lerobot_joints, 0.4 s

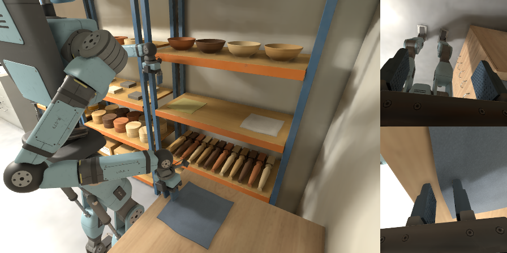R joints -50 -7 38 127 17 -78 -31, 61 -506 931, 0 -16 -99, -4 -99 16, 28. L joints 74 9 -82 96 75 -97 85, 507 -66 1214, 0 0 -100, 0 -100 0, 94. Torso joints 540. Camera -386 -870 1578, 74 45 -50, 52 -85 0
{"right_j1.pos": -49.5, "right_j2.pos": -6.7, "right_j3.pos": 38.4, "right_j4.pos": 126.7, "right_j5.pos": 17.0, "right_j6.pos": -77.6, "right_j7.pos": -30.8, "right_grip.pos": 30, "left_j1.pos": 74.5, "left_j2.pos": 8.7, "left_j3.pos": -82.3, "left_j4.pos": 95.6, "left_j5.pos": 75.2, "left_j6.pos": -96.6, "left_j7.pos": 85.2, "left_grip.pos": 100, "t1.pos": 540.4}

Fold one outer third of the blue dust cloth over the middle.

{"right_j1.pos": -48.5, "right_j2.pos": -6.9, "right_j3.pos": 37.6, "right_j4.pos": 123.9, "right_j5.pos": 15.8, "right_j6.pos": -75.6, "right_j7.pos": -30.6, "right_grip.pos": 24, "left_j1.pos": 74.5, "left_j2.pos": 8.5, "left_j3.pos": -82.4, "left_j4.pos": 95.5, "left_j5.pos": 75.2, "left_j6.pos": -96.6, "left_j7.pos": 85.1, "left_grip.pos": 100, "t1.pos": 540.4}
